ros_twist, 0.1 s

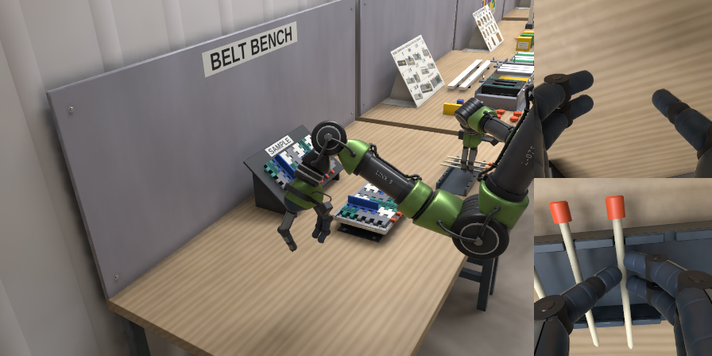R 383 -512 860, 0 -1 -100, 0 100 -1, 1, tips 0 -9 145, 12 9 147, -12 9 146. L 528 337 1022, 0 0 -100, 43 90 0, 50, tips 0 34 146, 12 -33 147, -12 -33 147. Base. Camera 36 1111 1641, 54 -71 -45, -82 -57 -8

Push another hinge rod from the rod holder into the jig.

right_twist: {linear: {x: -0.022, y: 0.100, z: 0.149}, angular: {x: 0.00, y: 0.00, z: 0.00}}
right_gripper: {position: 0.000}
right_thumb: {thumb_x: 0.000, thumb_y: 0.000, thumb_z: 0.000}
right_index: {index_x: 0.000, index_y: 0.000, index_z: 0.000}
right_middle: {middle_x: 0.000, middle_y: 0.000, middle_z: 0.000}
left_twist: {linear: {x: 0.000, y: 0.000, z: 0.000}, angular: {x: 0.00, y: 0.00, z: 0.00}}
left_gripper: {position: 0.050}
left_thumb: {thumb_x: 0.000, thumb_y: 0.000, thumb_z: 0.000}
left_index: {index_x: 0.000, index_y: 0.000, index_z: 0.000}
left_middle: {middle_x: 0.000, middle_y: 0.000, middle_z: 0.000}
cmd_vel: {linear: {x: 0.000, y: 0.000}, angular: {z: 0.00}}
